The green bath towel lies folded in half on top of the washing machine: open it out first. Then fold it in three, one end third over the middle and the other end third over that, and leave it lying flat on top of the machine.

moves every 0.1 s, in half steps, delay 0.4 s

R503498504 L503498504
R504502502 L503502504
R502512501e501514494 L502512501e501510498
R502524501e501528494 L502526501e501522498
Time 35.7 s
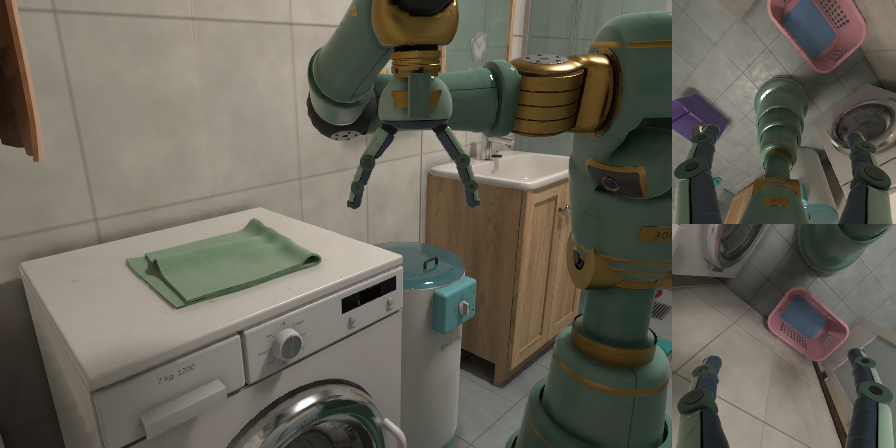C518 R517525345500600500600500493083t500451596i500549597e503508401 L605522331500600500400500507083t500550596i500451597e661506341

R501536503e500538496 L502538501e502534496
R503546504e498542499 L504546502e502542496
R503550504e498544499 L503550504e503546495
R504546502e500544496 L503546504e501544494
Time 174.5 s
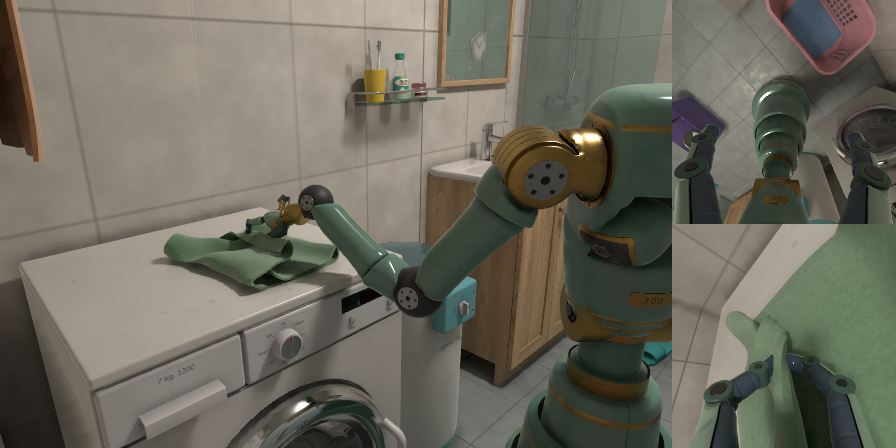C518 R455577476419547534558569544000t500494594i500504594e533587429 L605546332500600500400500507083t500550596i500451597e663526339

R505504507504502495500
R505502507505502494500
R505500507503502493500
R505500507503502493500
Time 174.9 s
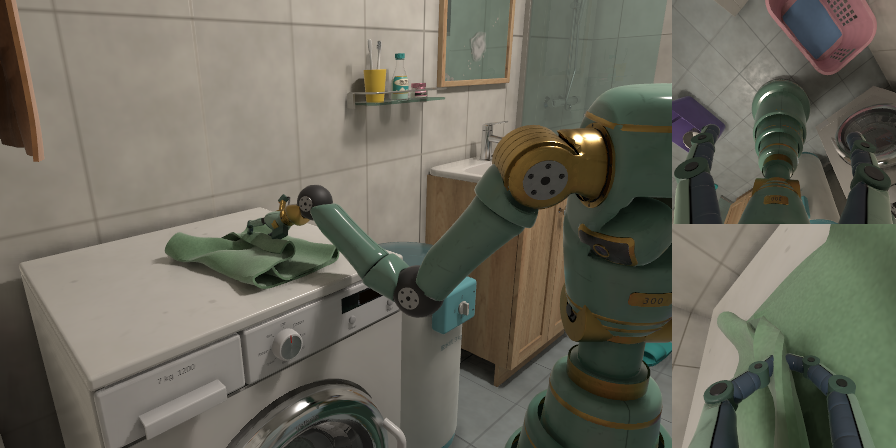C518 R456578478421549538562564545000t500494594i500504594e533587429 L605546332500600500400500507083t500550596i500451597e663526339

R507500508504504495500
R507502508504504495500
R508502511503502493500
R508502511503502493500
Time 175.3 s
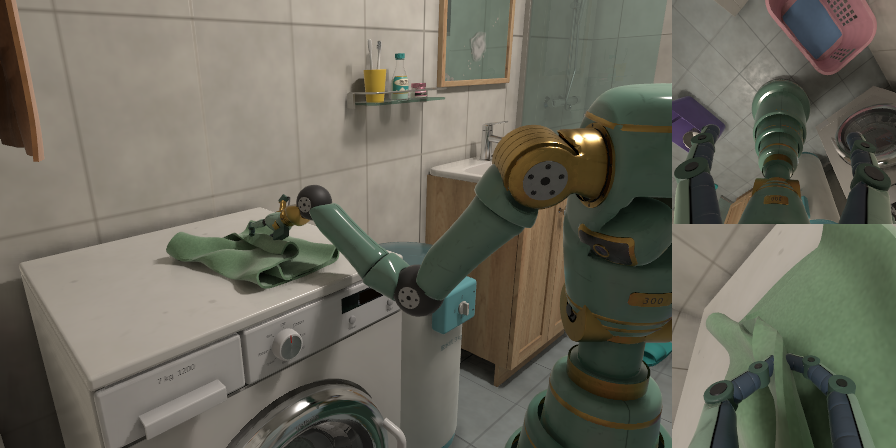C518 R456578479425552541566560546000t500494594i500504594e533587430 L605546332500600500400500507083t500550596i500451597e663526339

R510500511504502495500
R510500511504502495500
R512498512503500495500
R514498513503500495500
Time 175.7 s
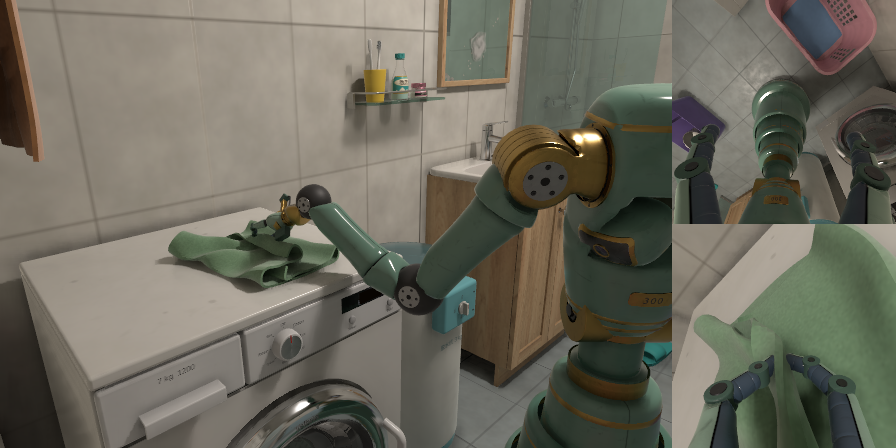C518 R458579480427553543569556546000t500494594i500504594e534587430 L605546332500600500400500507083t500550596i500451597e663526339

R512498512
R509500509501500498500
R505500504501500498500
R503498504
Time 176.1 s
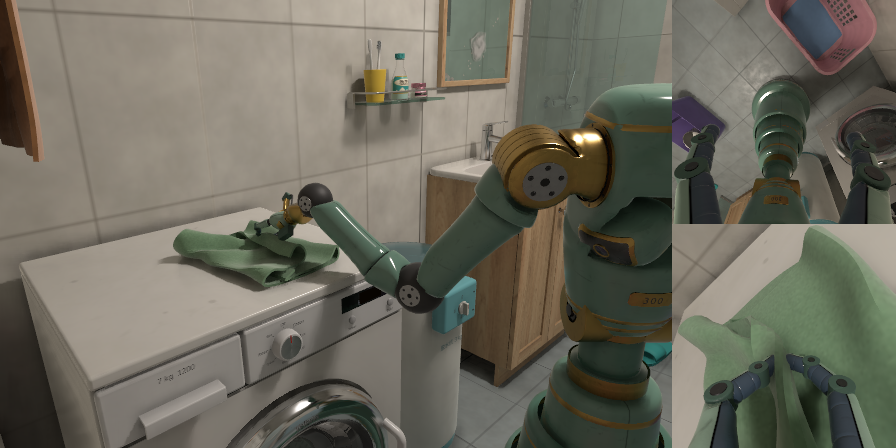C518 R460579483430555546572551547000t500494594i500504594e534587432 L605546332500600500400500507083t500550596i500451597e663526339

hold
hold
hold
hold
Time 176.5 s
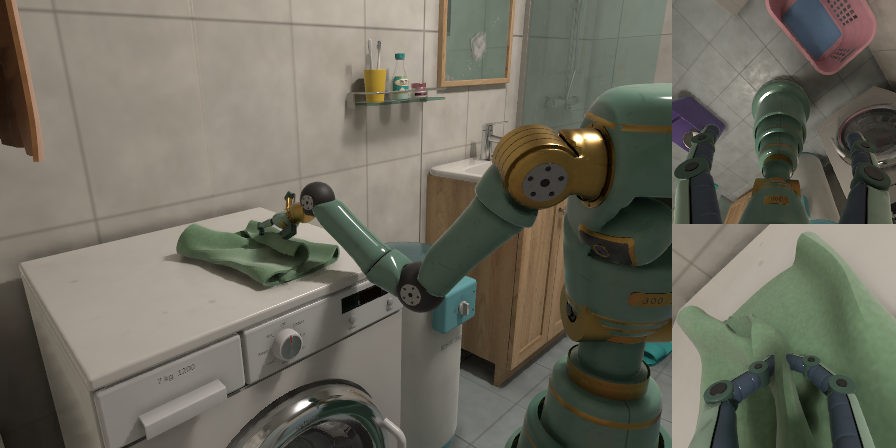C518 R461579484431556546572550548000t500494594i500504594e535587433 L605546332500600500400500507083t500550596i500451597e663526339

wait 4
Rt500521485i500471475
R504496502t500512493i500481488
R505494504503500495500t500494500i500505500
R505490507507500490500t500491502i500511502
R505484507510498485500t500478502i500525502
R504476506514496480500t500489502i500514502
R501470507517494475500t500485500i500517500e492478531
R497468507517490473500i500510500
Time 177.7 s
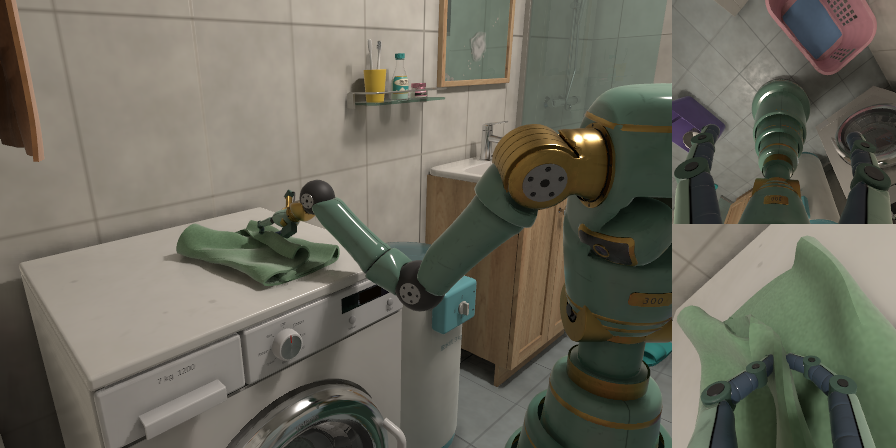C518 R461578484433557548574546549007t500489595i500507595e534586434 L605546332500600500400500507083t500550596i500451597e663526339

R487466509518488476500
R480468510518486477500t500497500
R476470508516484481500
R473474509515484483500
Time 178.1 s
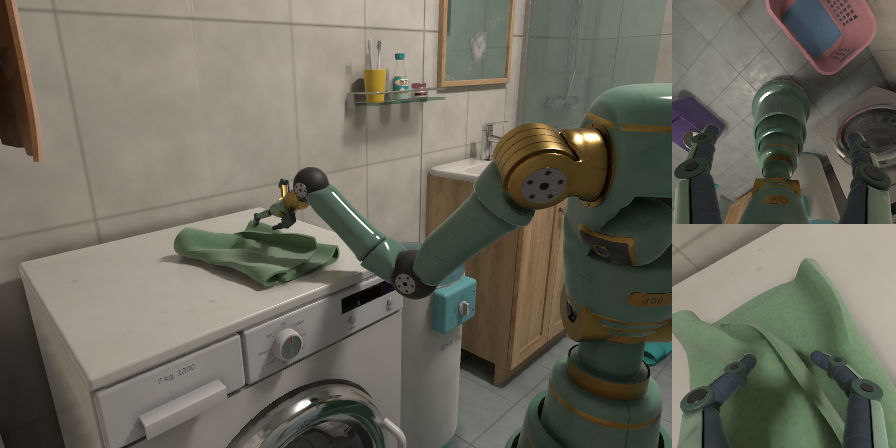C518 R461573486441562552578527557045t500471596i500527597e532582440 L605546332500600500400500507083t500550596i500451597e663526339

R476480508513484486500
R481486507510486489500
R491492505505492494500
R497496501503496499500
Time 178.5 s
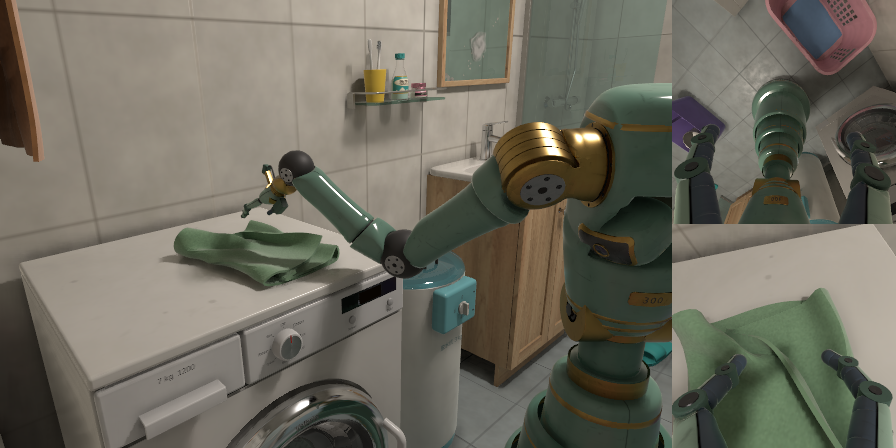C518 R456567487445564553573507567052t500468596i500531597e528574445 L605546332500600500400500507083t500550596i500451597e663526339

hold
hold
hold
R501500503500496500500
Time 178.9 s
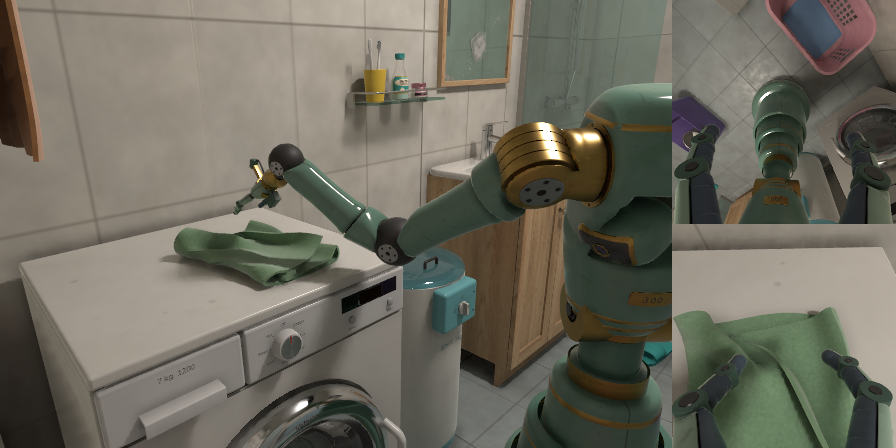C518 R453565488444564553569500573052t500468596i500531597e526571447 L605546332500600500400500507083t500550596i500451597e663526339

R498500504501492498500t500502500i500499500
R497500505501488498500t500507500i500492500
R496500505500484496500t500502500i500498500
R494502504503478495500t500505500i500493500
R492502503503476495500t500499500i500501500
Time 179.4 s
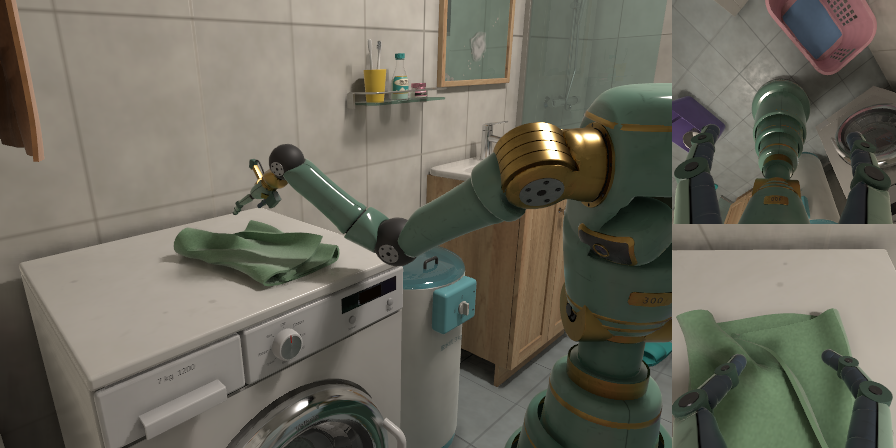C518 R453565488443564551567499575051t500469596i500531597e527571447 L605546332500600500400500507083t500550596i500451597e663526339

R493504505503476495500
R493504505503474495500t500499500i500501500
R493504505502474496500
R491504505504474497500t500501500i500499500
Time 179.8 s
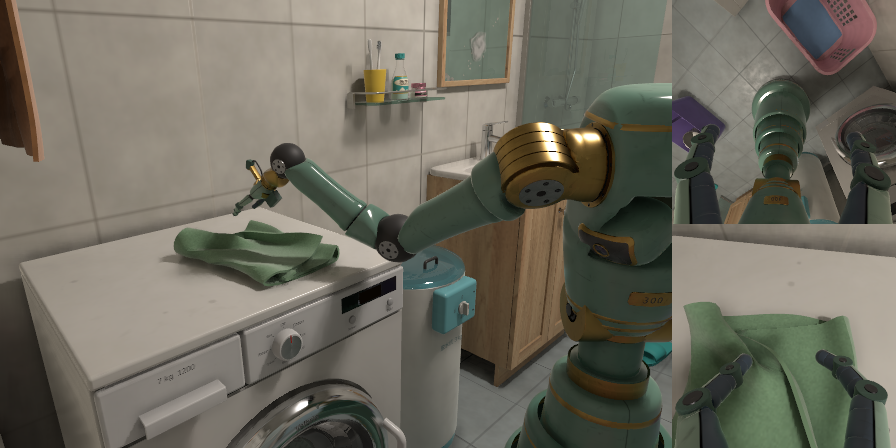C518 R451566488439566545556496582042t500473596i500526597e527570449 L605546332500600500400500507083t500550596i500451597e663526339

R491504505504474495500t500506499i500491498
R493504505504476495500t500503500i500498500
R491502505504476495500t500506500i500492499
R491502505504474495500t500500501i500501500
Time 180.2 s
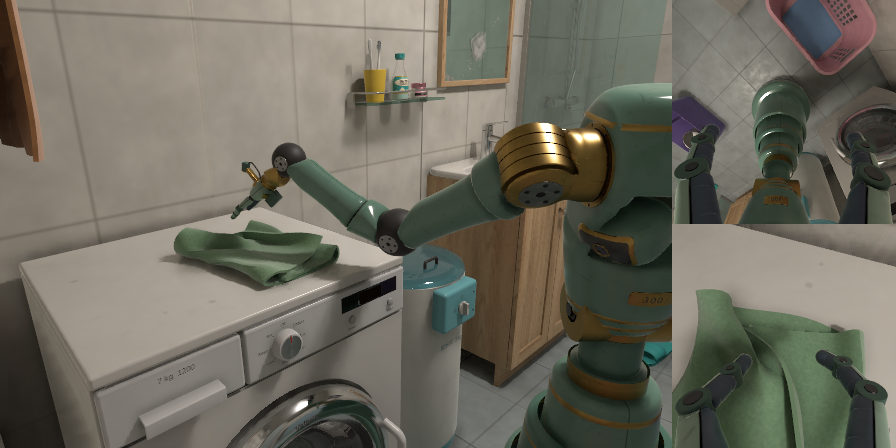C518 R448567489433567533537492592044t500472596i500527597e527568452 L605546332500600500400500507083t500550596i500451597e663526339

R491502505505474498500i500501500
R493504505505476498500t500499500i500502500
R493504505504478497500
R494502504504482497500
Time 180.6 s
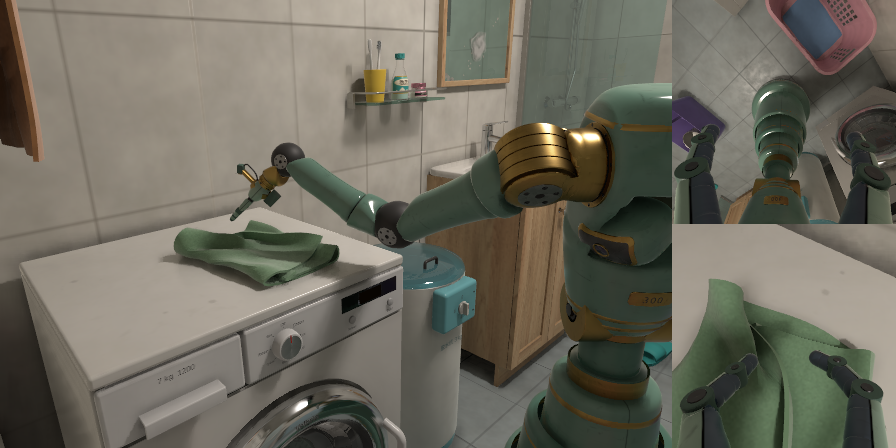C518 R446568489431569522519488597032t500478596i500521596e527564454 L605546332500600500400500507083t500550596i500451597e663526339

R496502503504486497500t500501500
R498500504503490499500
hold
R501498503500498500500
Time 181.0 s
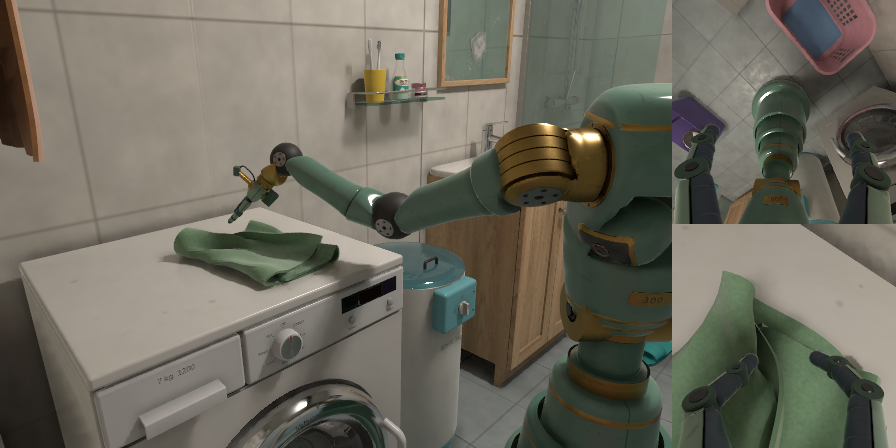C518 R444569490429569513503484599035t500477597i500523596e526561456 L605546332500600500400500507083t500550596i500451597e663526339

hold
hold
R492512507491496500500t500501499i500499500
R481524511485492499500t500507499i500491499e482458505
